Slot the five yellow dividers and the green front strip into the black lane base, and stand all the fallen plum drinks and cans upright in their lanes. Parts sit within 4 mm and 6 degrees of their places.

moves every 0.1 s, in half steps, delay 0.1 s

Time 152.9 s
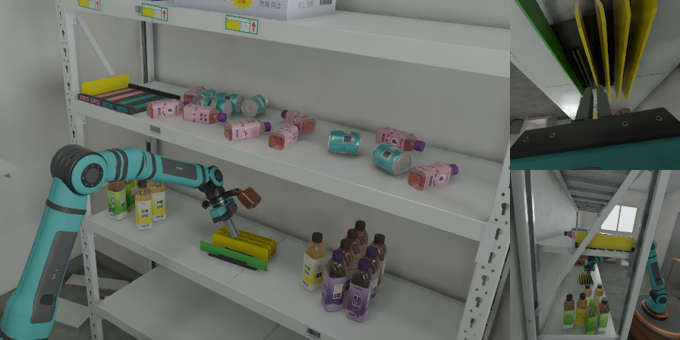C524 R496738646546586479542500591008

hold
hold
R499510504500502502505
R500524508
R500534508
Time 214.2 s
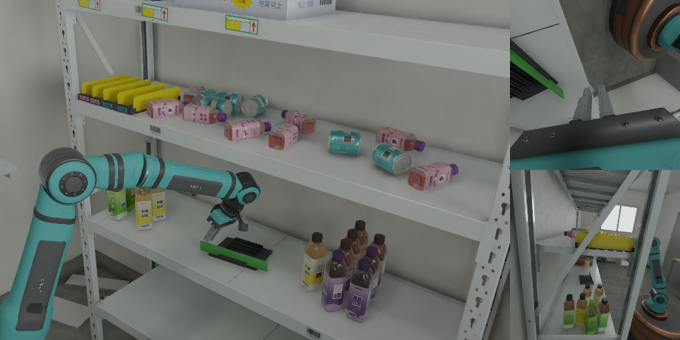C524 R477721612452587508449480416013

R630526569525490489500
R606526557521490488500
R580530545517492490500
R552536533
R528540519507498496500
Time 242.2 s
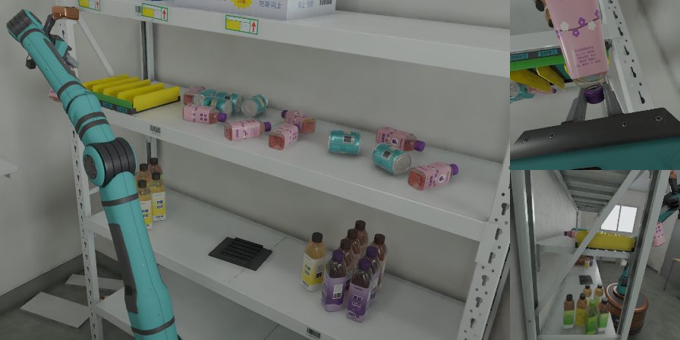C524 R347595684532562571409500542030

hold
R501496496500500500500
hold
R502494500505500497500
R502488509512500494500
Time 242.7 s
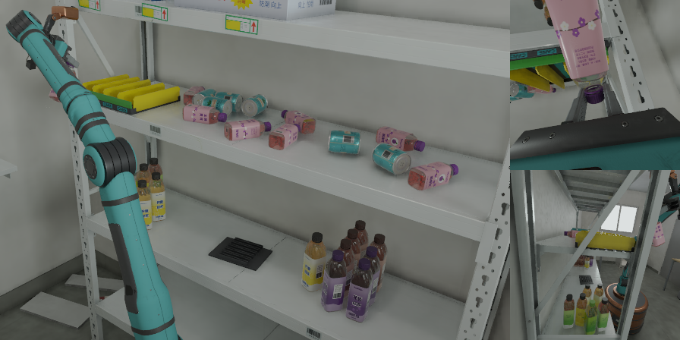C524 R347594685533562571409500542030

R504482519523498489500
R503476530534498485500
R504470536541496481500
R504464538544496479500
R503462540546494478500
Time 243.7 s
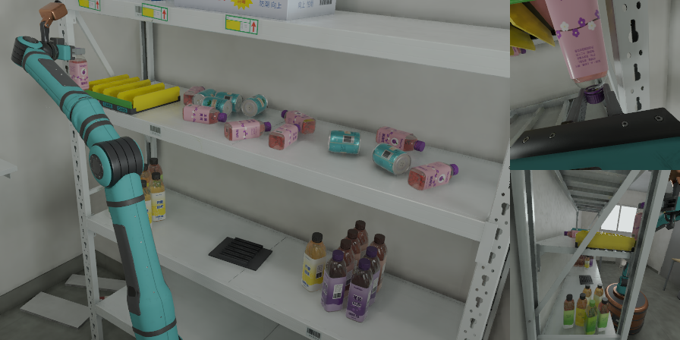C524 R349584700539509592408501539030

R537506552516498491500
R533520545507500496500
R529530535500500500500
R524536530495500503500
R525538533492500506500
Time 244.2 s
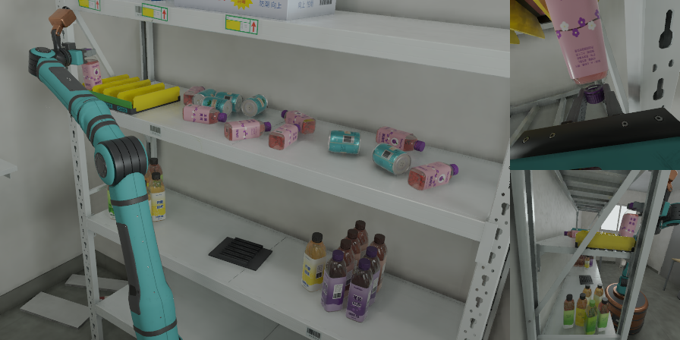C524 R355587710538499592408502538030

R527536533490500508500
R534526541490500506500
R544512551493500504500
R552502561495500503500
R556496568
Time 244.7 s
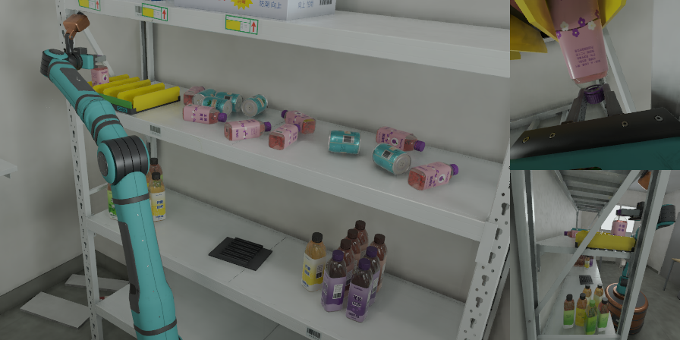C524 R362594720538507592408501538030

R553494572498500501500
R551496573498500501500
R548496569
R547500564
R545498555
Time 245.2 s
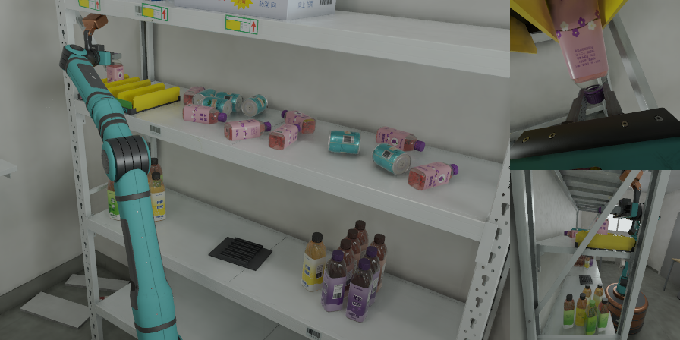C524 R372594736538509592408501538030

R540498548
R532500538
R523502526
R513502513
hold
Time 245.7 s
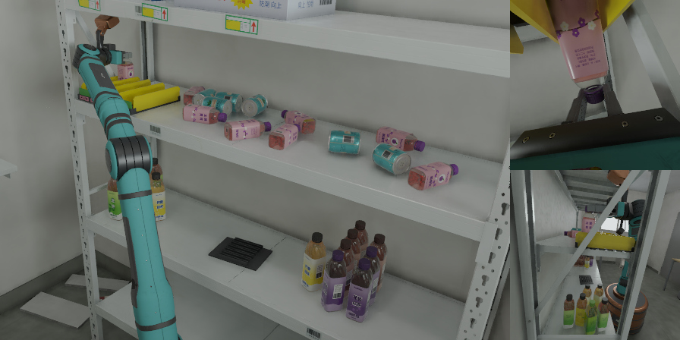C524 R379595745538509592408501538030

R501502502
hold
hold
R502502500502500500515
R502502500502500500511
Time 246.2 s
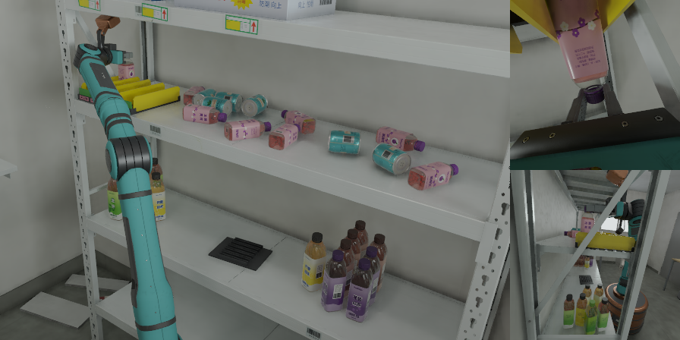C524 R380595745538509592408501538030

hold
hold
R495492487
R488484473
R479476458
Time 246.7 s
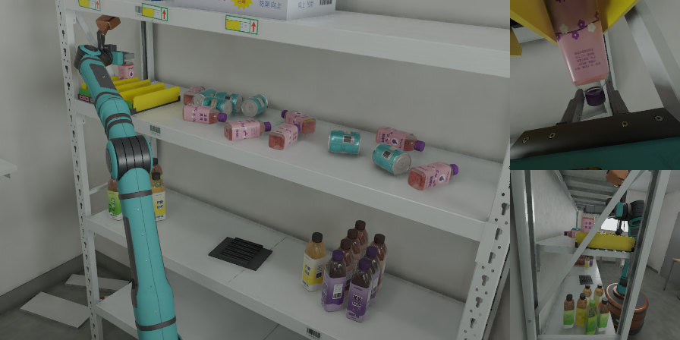C524 R379595745538509592408500538041

R473470447
R478472446498500500500
R487478450496502501500
R511490461491504502500
R539508472487506505500
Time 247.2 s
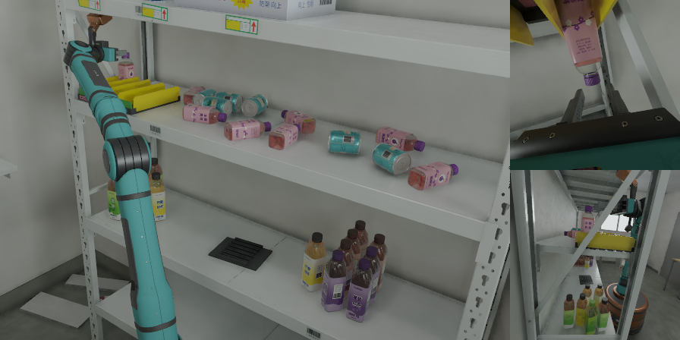C524 R375591736538510592408501539041

R567522478480508506500
R588528481473510508500
R609530482467512509500
R625534482463510510500
R641534477459508509500
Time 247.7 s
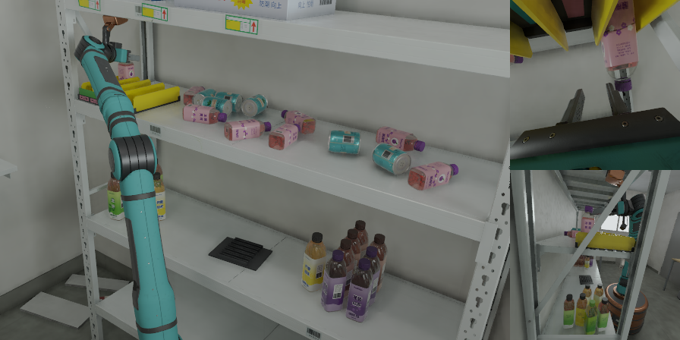C524 R391596732543527586410504544041

R652536472457504510500
R656536464454500512500
R655540458454494514500
R650534446455490516500
R642526436457484519500
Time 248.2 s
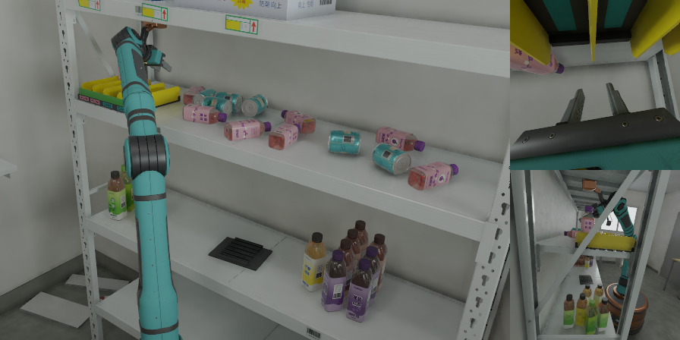C524 R423605726540556572410511542041

R626520433461480520500
R604514434467478519500
R579508444474480516500
R556502453480482514500
R536498467488488509500
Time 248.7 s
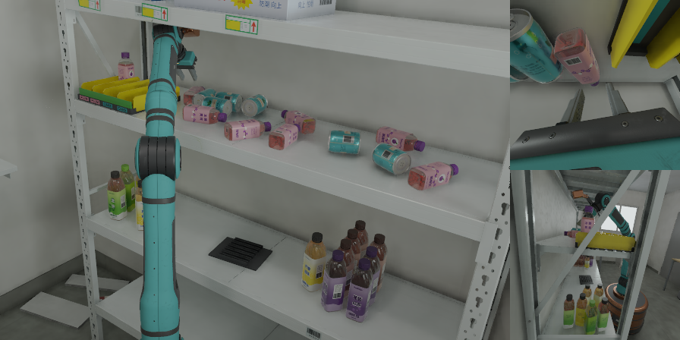C524 R446609714522577559404507526041

R521498482
hold
R503496497500498502500
hold
hold
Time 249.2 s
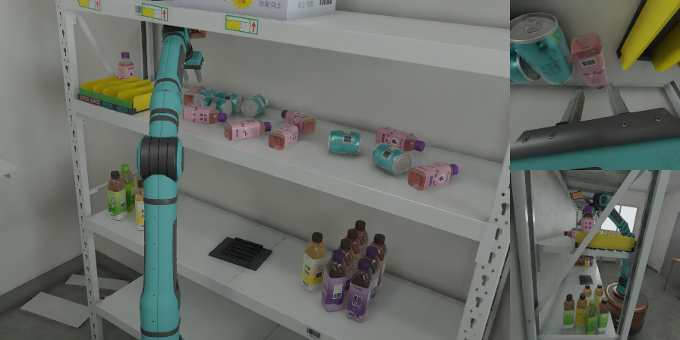C524 R449609712517580557403505522041

hold
R501498496
hold
R501498496500502500531
hold
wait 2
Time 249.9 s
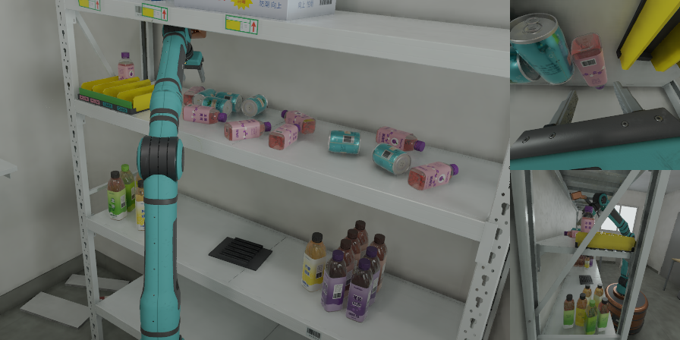C524 R449609711517580557403505522072

R504504501500498500500
R504520509495498503500
R506536520493498504500
R508548527490498508500
R510552529490498508500
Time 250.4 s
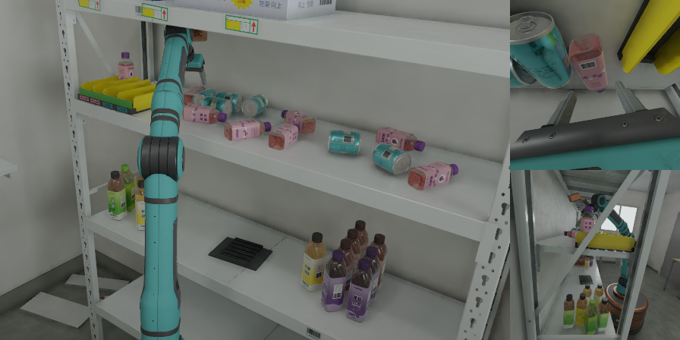C524 R450613714515582555402504521072

R512552527490498508500
R510548527492498506500
R509546525493498504500
R505538522
R504530517
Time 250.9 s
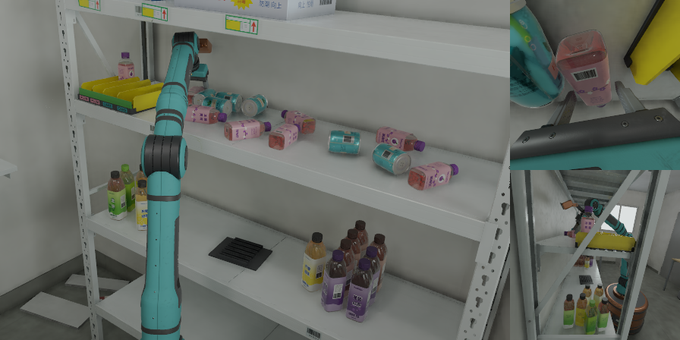C524 R451624720510586550402501520072

R504520511
hold
R502502500
hold
hold
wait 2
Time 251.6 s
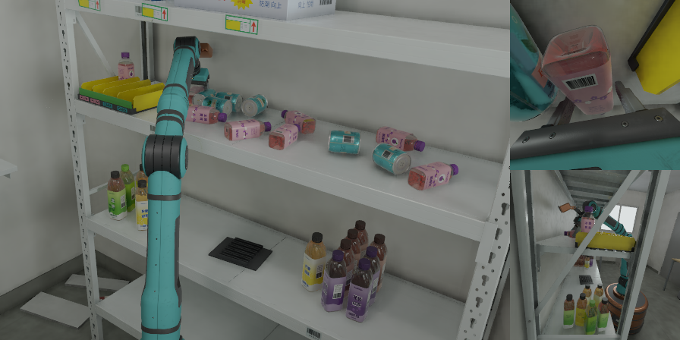C524 R452628723510586549402501519072

hold
R503496497
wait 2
R502498499500500500460
R502498499500500500460
R500498498500500500460
R501496496500500500490
R501492496500500500490
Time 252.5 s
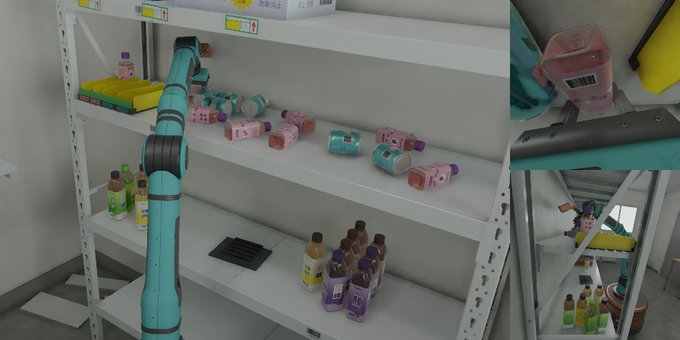C524 R452628723510587549402501519052

R501482496500500500490
R497468493501502502500
R493454484503506503500
R488446473505510503500
R486448464506514501500
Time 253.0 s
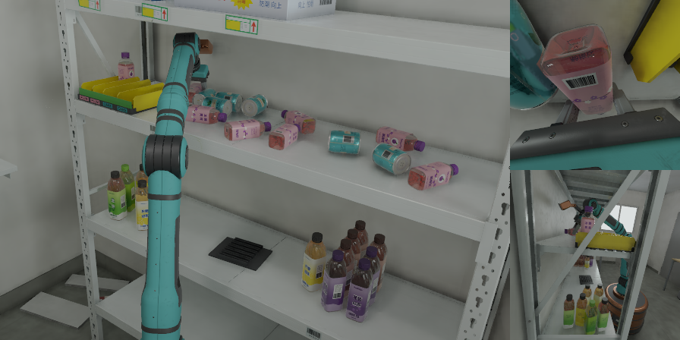C524 R451624722510586550402499521052

R487458466506512501500
hold
hold
hold
hold
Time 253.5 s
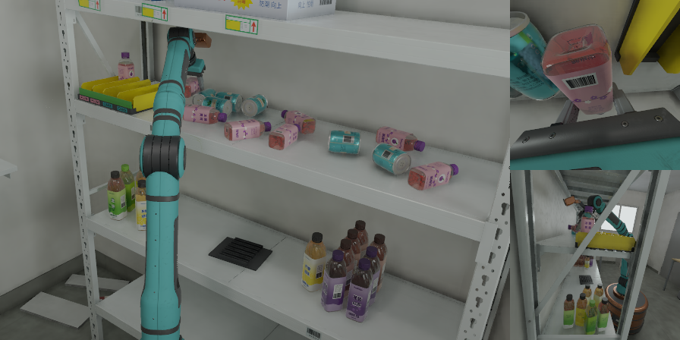C524 R449618718513585552404498527052

hold
R496484481501508502500
R488476462503516503500
R478470433503526505500
R470472409501534504500
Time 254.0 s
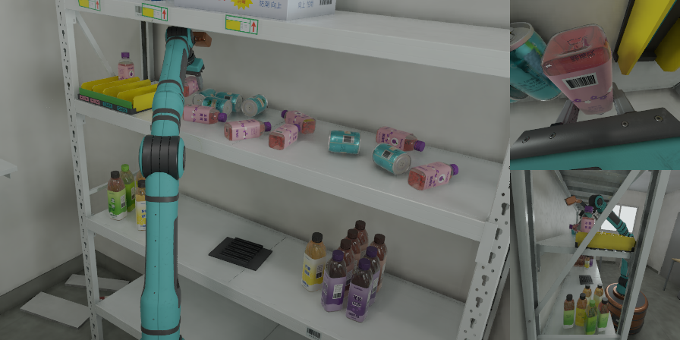C524 R448616714515584552405497532052

R458486390496544507500
R452504380494552507500
R454522372490556506500
R464532373489558502500
R480534381490556498500
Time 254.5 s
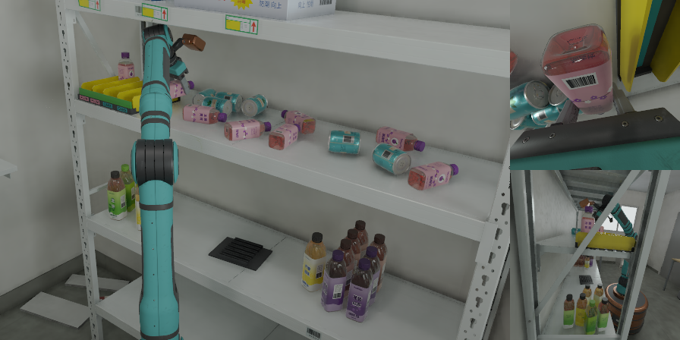C524 R439616692527586543422494562052

R493534396491550494500
R501534416493540494500
R502538439493528494500
R500536463497516497500
R500534482
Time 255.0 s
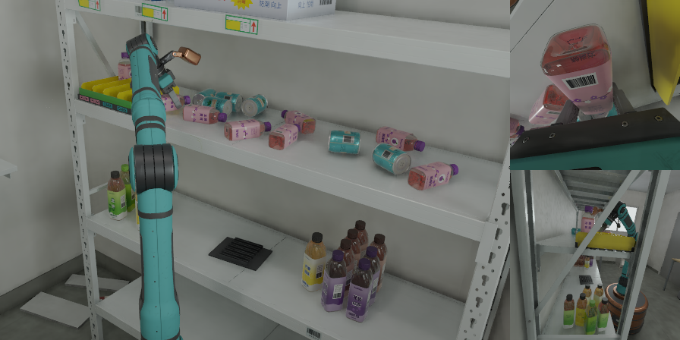C524 R438624673541587528445499583052

R502520492
hold
R501500496
hold
hold
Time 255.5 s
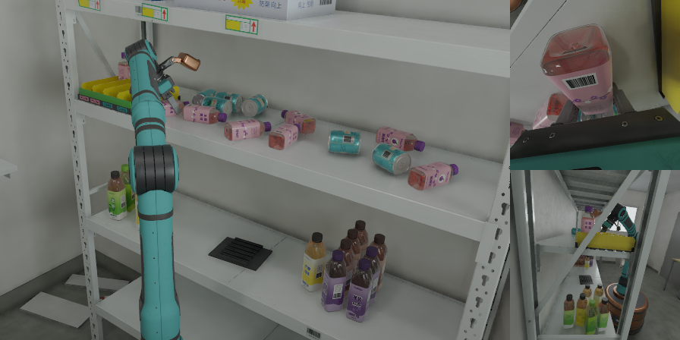C524 R438628672542586527446500584052

R500500498500500500514
R502500499500500500512
hold
hold
R497490493
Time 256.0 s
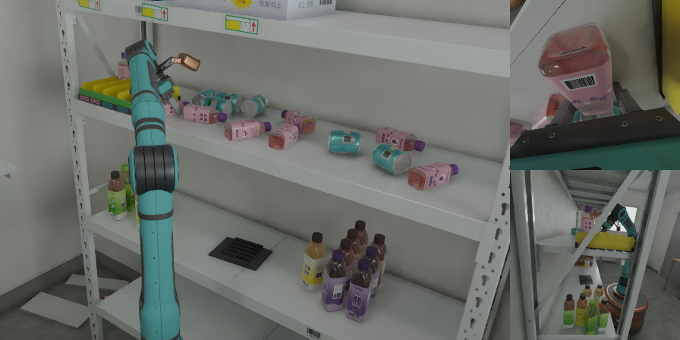C524 R438628672542586527446500584064

R490474490
R488460489
R494450492504498499500
R512448501508494494500
R534448512510490490500
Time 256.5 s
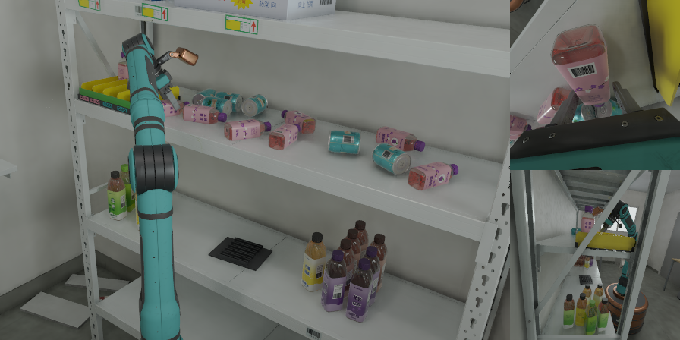C524 R436622671543586528446500584064

R558446524512484484500
R577444532513480480500
R594444538512476474500
R604450538511474472500
R614460532503472470500
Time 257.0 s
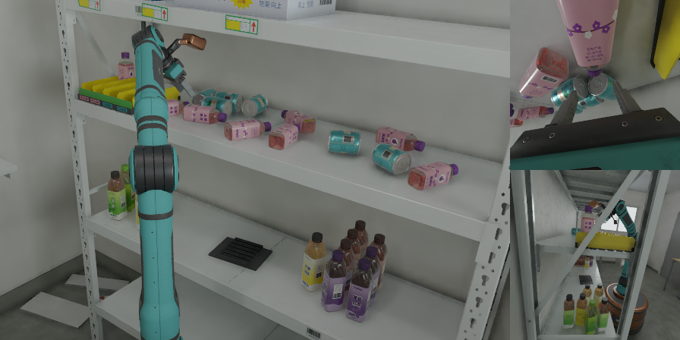C524 R450612678548578540435501576064

R623466520497470469500
R633472504491466467500
R642478490485464466500
R646484474479462464500
R643486459475462466500
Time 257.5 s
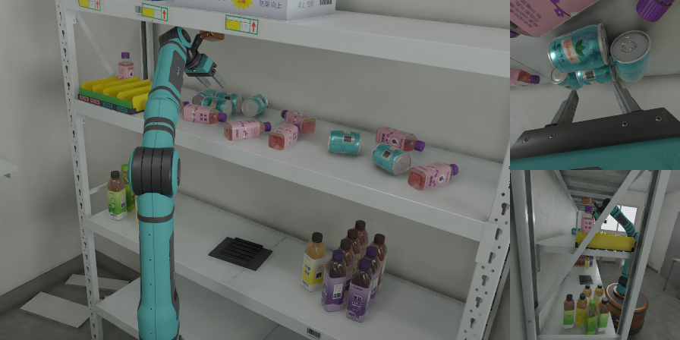C524 R476606681554568549421521558064

R638486446470460469500
R636486437470460469500
R633490432468460470500
R628492427468462470500
R623498422468462470500
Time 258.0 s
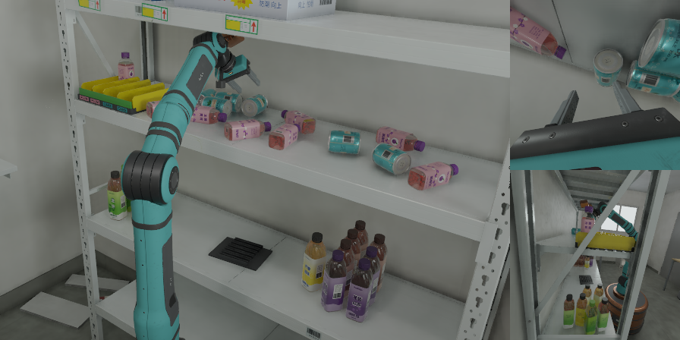C524 R505604670555567551417549526064

R616502416468462470500
R611504411466462470500
R608504408466462470500
R602504405466462468500
R599504400466462468500
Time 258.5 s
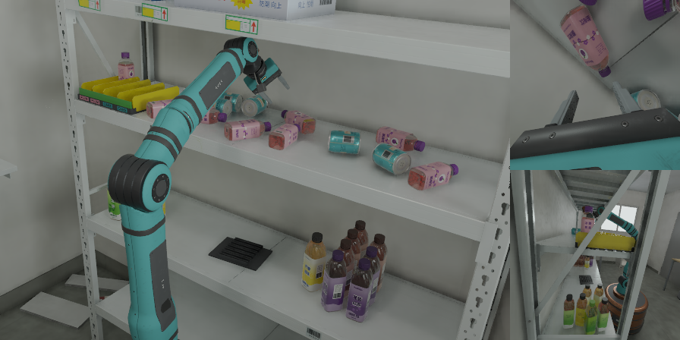C524 R529604653555567550428568489064

R594504394466462468500
R590504387466462468500
R584508384466462468500
R577508380466464468500
R565508378464464467500
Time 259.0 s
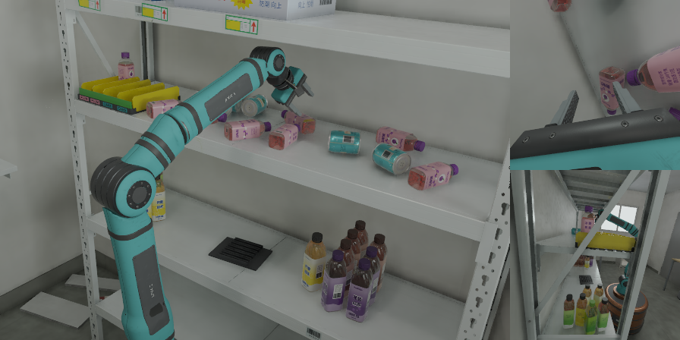C524 R549606630556565551453576454064

R552502374464464467500
R539494374464464467500
R529484373466466468500
R521478384468470468500
R511478398472474471500
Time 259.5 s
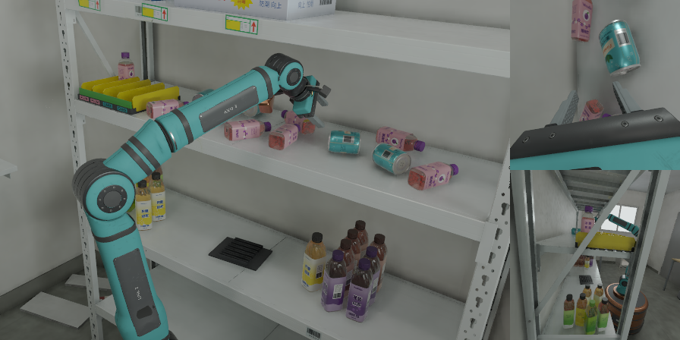C524 R559606605558564550487568428064

R507480417477480474500
R505482435482484479500
R502486455489490487500
R502492476
hold
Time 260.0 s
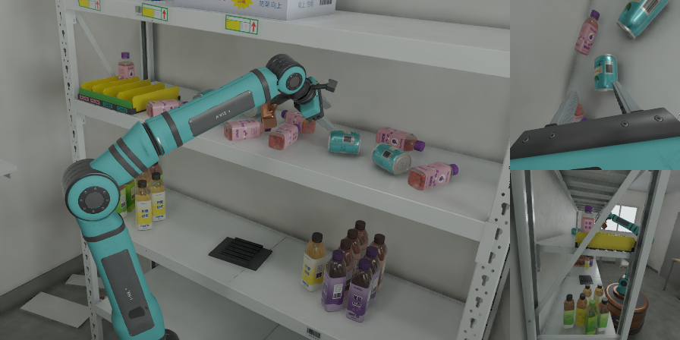C524 R561602590561561550508558419064

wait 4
R497498497
hold
hold
R501510502496500507522
R506520508491500514500
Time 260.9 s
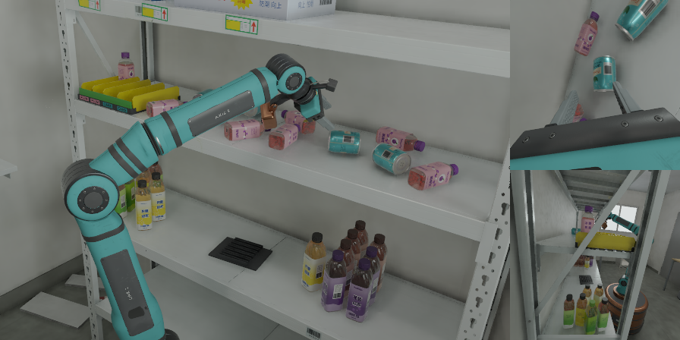C524 R561602589561561550508558419064

R513532515487500522500
R516536518484500525500
R515538516484500527500
R515538516484500527500
R513536515484498527500
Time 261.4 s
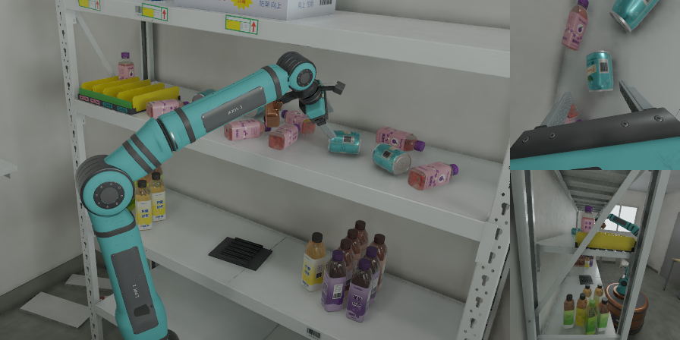C524 R564609593552574544500551414086

R513536515484498527500
R513536515485500527500
R511538515486500525500
R509542514489500522500
R507542512490500516500
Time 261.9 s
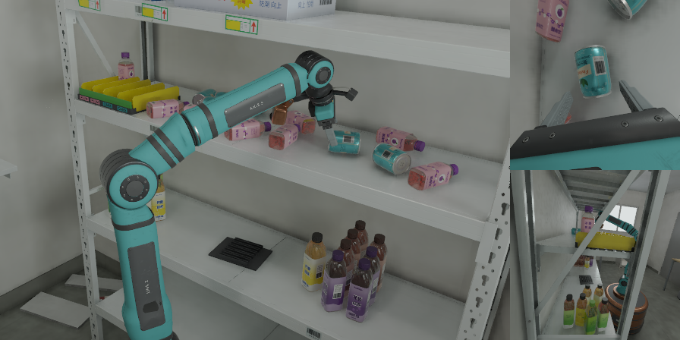C524 R567617596536587535492540409086

R506540510493500511500
R504532509494500507500
R501520506
R500510502
R498502500
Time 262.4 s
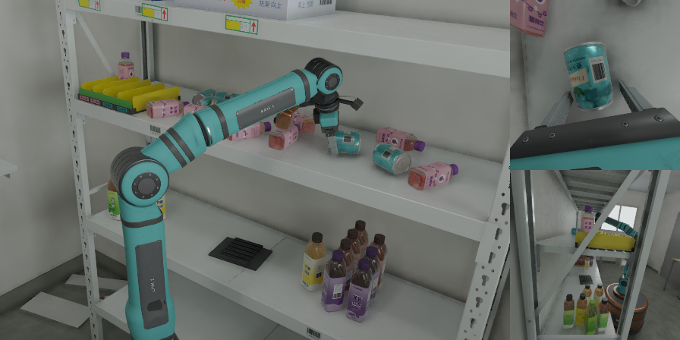C524 R568625599528591530489534407086

hold
hold
R498498500500500500460
R496498499500500500460
R496498499500500500460
R497498497500500500490
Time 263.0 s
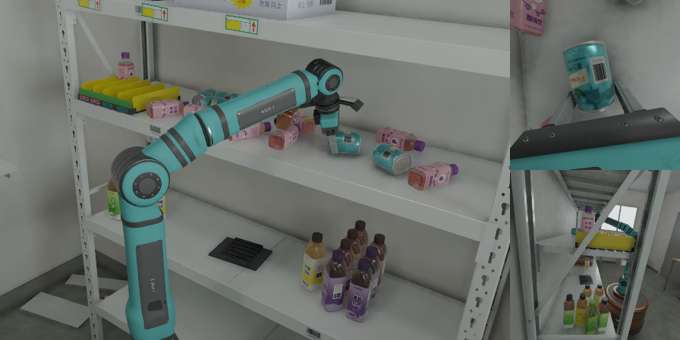C524 R569625599528591530489534407065

R497490497500500500490
R496478499502500500490
R492464508504502499500
R486452525511506498500
R480448541517508498500
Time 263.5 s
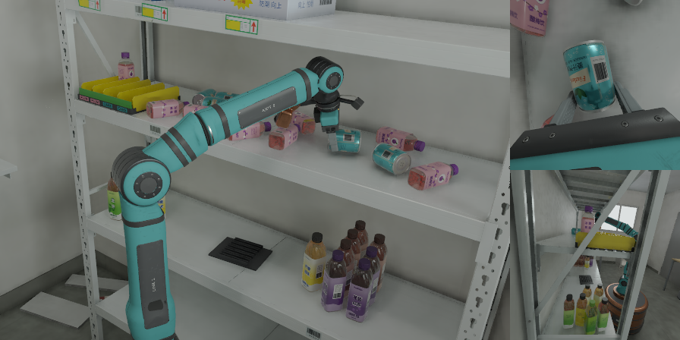C524 R568623599528591530488534407065

R480452549521510497500
R482464541519508498500
R488478526
R493488511506502499500
hold
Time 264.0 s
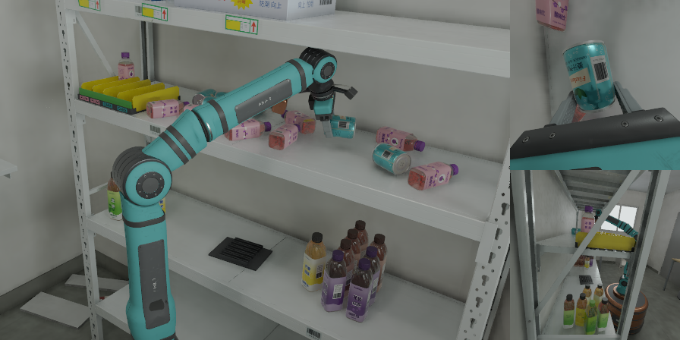C524 R565615608530587539483545412065

hold
R497496497500500498500
hold
hold
R489486514506504499500
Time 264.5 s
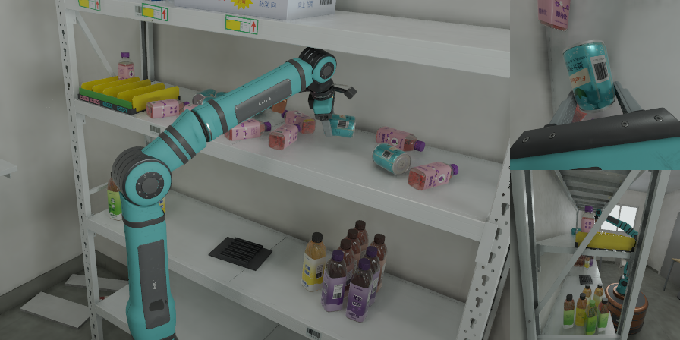C524 R565615608531587539483546413065

R479476530515508499500
R467464556524512502500
R458458576532516503500
R445454598539520509500
R433452612545524510500
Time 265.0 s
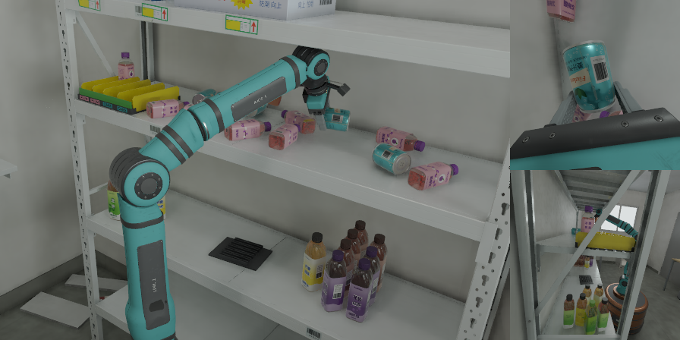C524 R561611616532582547477555420065

R415456620545524510500
R400462621541524509500
R386470613534520506500
R376478603526518504500
R366492584518516502500
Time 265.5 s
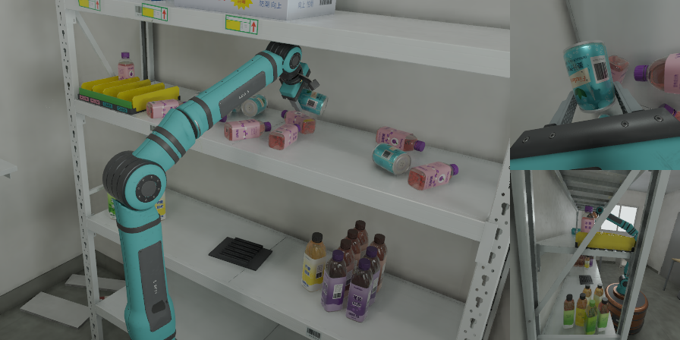C524 R544603640537569562459572443065

R360506566509514504500
R356522547503516505500
R355532534499516506500
R353528515499520506500
R351514494501520506500
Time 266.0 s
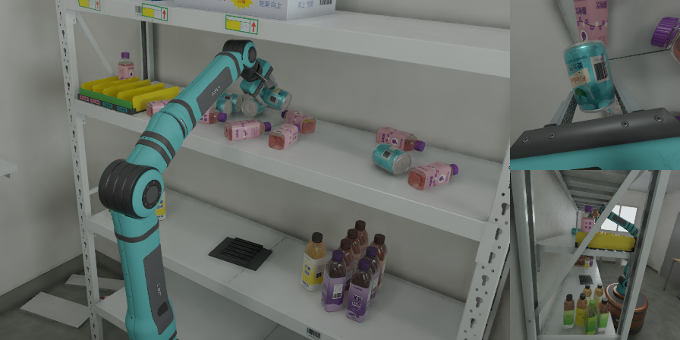C524 R516606654543567561451574454065

R354498474504522507500
R359484463508524510500
R365476461511526513500
R368472465512526517500
R364474477513528524500
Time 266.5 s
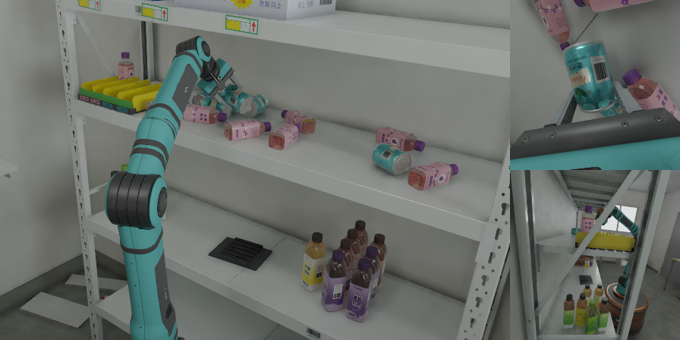C524 R486606651549567556439572466065

R355478487512528529500
R347490497511530533500
R343498505508530535500
R337508512507530532500
R333516519507530532500
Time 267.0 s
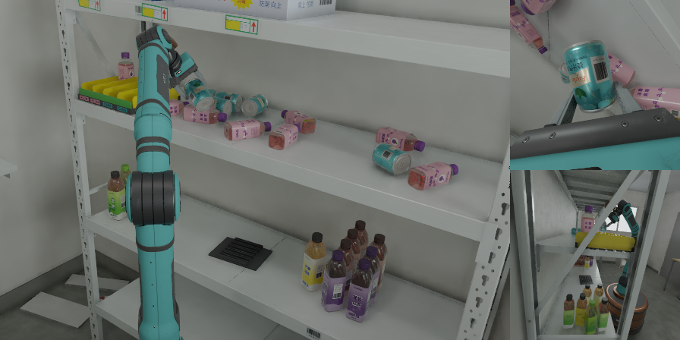C524 R456603648546572552421559487065

R333518519509530531500
R338518518512530527500
R350512519513528524500
R361508523516524520500
R363504532520524519500
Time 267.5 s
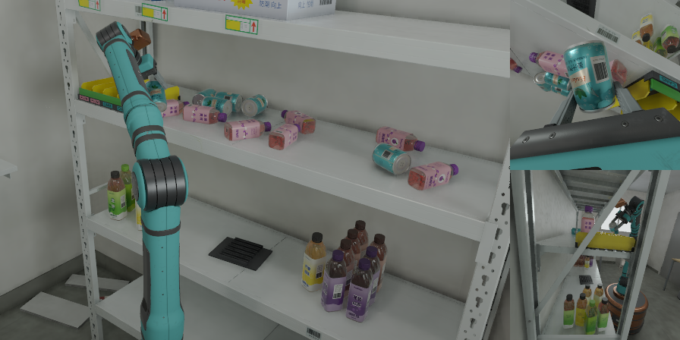C524 R422606652541578548409541510065

R360500537527524518500
R354496544535526518500
R351494548539524519500
R359488543541522520500
R370482538541518518500
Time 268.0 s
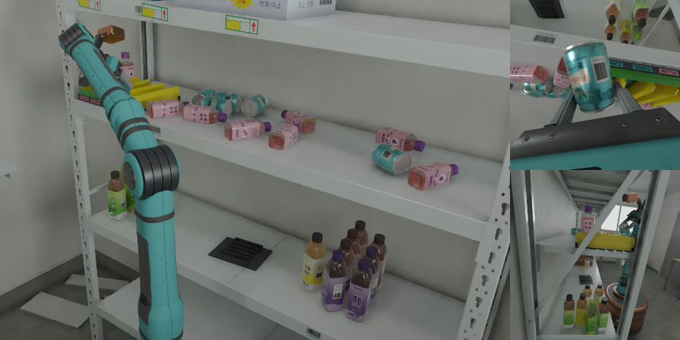C524 R392607661540573556409524533065

R391478528537514517500
R412478525534510514500
R444480522527506508500
R470482522522504501500
R489486514515502499500
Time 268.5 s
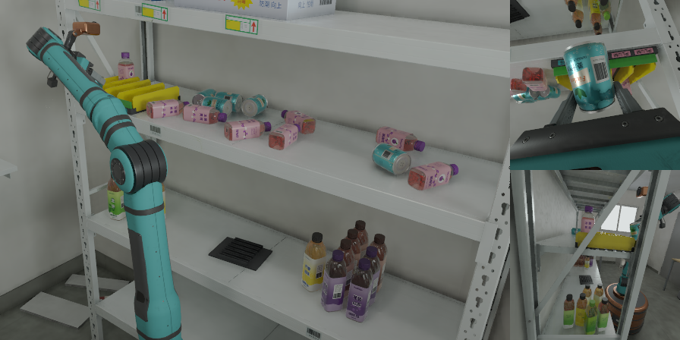C524 R370604668539561569411503546065

hold
hold
hold
hold
hold
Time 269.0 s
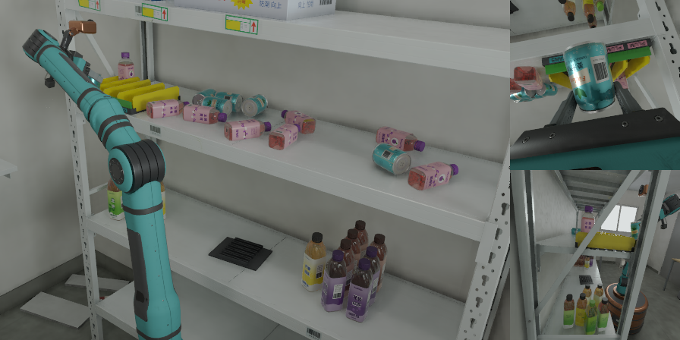C524 R368602670539556573412500547065

R503498497
R505498497
hold
hold
hold
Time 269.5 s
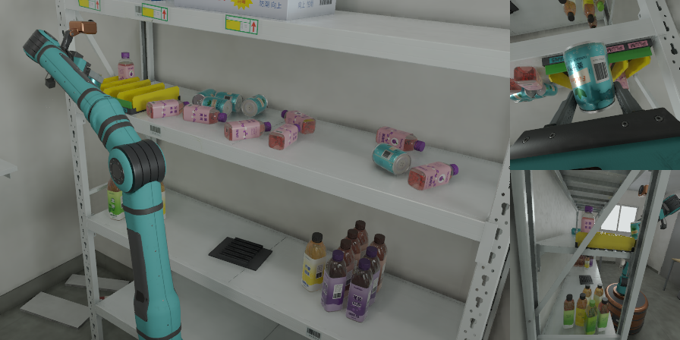C524 R369603670539556573412501547065

R507492504505508497500
R516488512510518492500
R523486524515530487500
R528484531521538482500
R533482536523542479500
